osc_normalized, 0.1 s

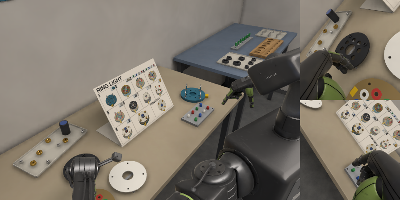R 327 -230 1040, 0 2 -100, 71 71 1, 72, tips 15 -12 123, 15 105 124, 7 44 75, -10 40 66, -21 39 60. L 380 441 927, 0 0 -100, -100 3 0, 71, tips 15 -4 124, 24 -90 126, 6 -90 126, -10 -40 66, -21 -39 60. Base. Camera -170 519 1614, 71 -43 -55, -53 -84 -2

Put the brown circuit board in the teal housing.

[0.000, 0.000, 0.000, 0.000, 0.000, 0.000, -0.49, 0.000, 0.000, 0.000, 0.000, 0.000, 0.000, 0.000, 0.000, 0.000, 0.000, 0.000, 0.000, 0.000, 0.000, 0.000, -0.001, 0.023, -0.054, -0.007, 0.003, 0.026, -0.49, 0.000, 0.000, 0.000, 0.000, 0.000, 0.000, 0.000, 0.000, 0.000, 0.000, 0.000, 0.000, 0.000, 0.000, 0.000, 0.000, 0.000, 0.000]
